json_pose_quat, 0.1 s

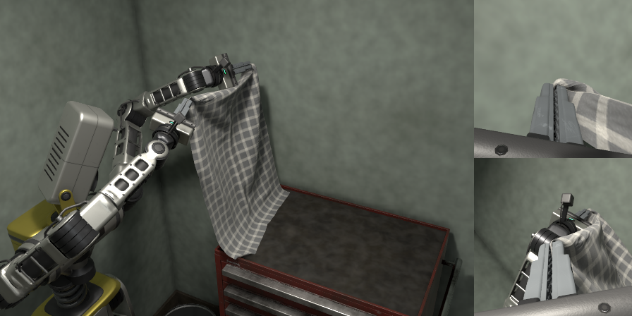R 246 324 1531, -16 96 24, 89 25 -39, 2. L 242 683 1516, 38 93 -3, 47 -22 -86, 2. Camera 1049 -747 2138, -44 74 -51, 87 49 -5
{"right": {"position": [0.246, 0.324, 1.531], "rotation": [0.693, -0.486, -0.379, -0.372], "gripper": 0.002}, "left": {"position": [0.242, 0.683, 1.516], "rotation": [0.624, -0.714, -0.056, -0.313], "gripper": 0.002}}

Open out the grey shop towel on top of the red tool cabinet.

{"right": {"position": [0.247, 0.318, 1.579], "rotation": [0.723, -0.478, -0.343, -0.361], "gripper": 0.000}, "left": {"position": [0.242, 0.681, 1.560], "rotation": [0.646, -0.680, -0.068, -0.341], "gripper": 0.000}}
